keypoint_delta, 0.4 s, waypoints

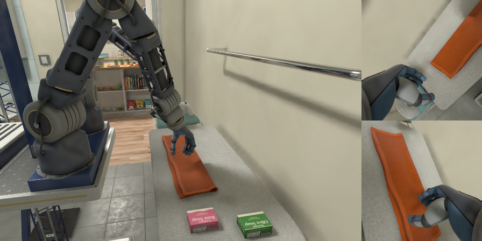R -8 392 695, -19 97 -14, 79 24 57, 40, tips 12 13 104, 18 66 105, 3 66 105, -11 66 102. L -104 310 1027, -29 95 -6, -94 -30 -18, 33, tips 12 -16 104, 18 -62 106, 3 -63 105, -10 -63 102. Camera 1355, 0 36 93, 100 1 0

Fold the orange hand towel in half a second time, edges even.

R488491585523501474505501505t500500500i500500500m500500500r500500500 L509436559498499500498500500t500501500i500500500m500500500r500500500
